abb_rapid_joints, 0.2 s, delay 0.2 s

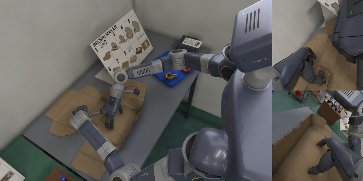R joints 17 65 -79 61 93 -63 -57, 528 25 16, 1 2 -100, -1 100 2, 90, tips 16 -5 124, 24 98 126, 6 102 125, -10 40 66, -22 39 59. L joints 19 52 -48 55 55 -54 -27, 662 88 13, 9 -8 -99, -75 64 -12, 31, tips 21 -14 107, 16 -77 108, 6 -44 75, -10 -40 66, -21 -39 59. Torso joints 560. Base. Camera 105 477 922, 35 -56 -75, -88 -47 -6
T_ROB_R: MoveAbsJ [16.6,64.7,-78.8,60.7,93.2,-62.7,-56.7], vmax, fine, tool0;
T_ROB_R: g_MoveTo 89.6;
T_ROB_R: Set_thumb [15.7,-4.7,124.2];
T_ROB_R: Set_index [24.1,97.9,125.5];
T_ROB_R: Set_middle [5.8,101.9,125.1];
T_ROB_R: Set_ring [-10.4,39.9,65.9];
T_ROB_R: Set_little [-21.6,39.3,59.2];
T_ROB_L: MoveAbsJ [19.0,52.0,-48.4,55.1,54.9,-54.1,-26.9], vmax, fine, tool0;
T_ROB_L: g_MoveTo 31.2;
T_ROB_L: Set_thumb [21.0,-14.3,107.3];
T_ROB_L: Set_index [16.1,-77.5,107.7];
T_ROB_L: Set_middle [6.0,-43.6,74.7];
T_ROB_L: Set_ring [-9.5,-40.2,66.1];
T_ROB_L: Set_little [-21.4,-39.5,59.4];
Set_torso [559.6];
Set_base [0.0,0.0,0.0];

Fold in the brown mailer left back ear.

T_ROB_R: MoveAbsJ [15.5,63.7,-79.4,58.4,92.9,-62.2,-57.8], vmax, fine, tool0;
T_ROB_R: g_MoveTo 74.5;
T_ROB_R: Set_thumb [13.7,3.5,126.1];
T_ROB_R: Set_index [24.0,97.9,125.5];
T_ROB_R: Set_middle [4.8,105.2,126.1];
T_ROB_R: Set_ring [-10.5,39.9,65.9];
T_ROB_R: Set_little [-21.4,39.3,59.2];
T_ROB_L: MoveAbsJ [22.8,53.7,-47.0,57.9,56.4,-59.2,-28.3], vmax, fine, tool0;
T_ROB_L: g_MoveTo 29.6;
T_ROB_L: Set_thumb [14.4,-15.5,106.3];
T_ROB_L: Set_index [15.8,-76.8,107.3];
T_ROB_L: Set_middle [6.0,-43.7,74.5];
T_ROB_L: Set_little [-21.2,-39.5,58.8];
Set_torso [558.3];
Set_base [0.0,-0.1,0.0];
